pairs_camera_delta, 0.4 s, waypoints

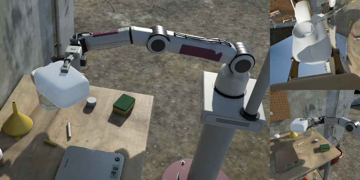R -256 -34 1290, -5 61 -79, -5 79 61, 90. Camera 1033, 9 -76 -64

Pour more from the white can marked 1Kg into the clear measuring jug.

position x=+1 y=+3 z=+1 rotation rx=+1.9 ry=-1.6 rz=+2.2 grip=-12
